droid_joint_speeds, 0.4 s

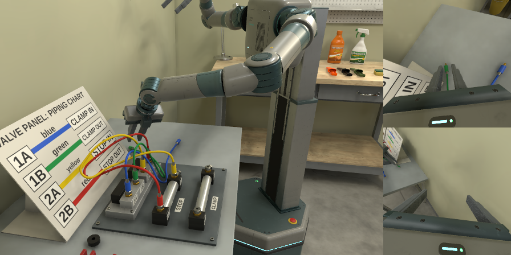R joints 7 82 51 138 -83 94 24, 422 -435 483, 76 14 -64, 30 -94 16, 128. L joints 73 44 -86 75 -76 53 -60, 741 236 60, 21 -52 -83, -97 -19 -13, 28. Torso joints 785. Base. Camera 839 1251 549, -28 -87 -41, -95 30 0

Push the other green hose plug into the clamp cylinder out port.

[0.00, 0.00, 0.00, 0.00, 0.00, 0.00, 0.00, 0.00, -0.01, -0.13, -0.09, -0.12, -0.15, -0.01, 0.12, 0.78, 0.000, 0.000, 0.000, 0.000]
